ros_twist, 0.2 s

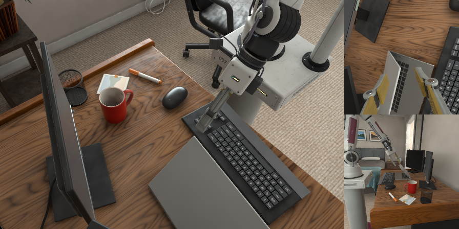R 439 148 210, 48 -5 -88, -83 -34 -44, 54. Camera 800 399 843, -39 -41 -82, -77 64 4

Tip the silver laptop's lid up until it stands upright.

twist: {linear: {x: 0.023, y: 0.097, z: -0.006}, angular: {x: 0.33, y: -0.17, z: -0.57}}
gripper: {position: 0.054}
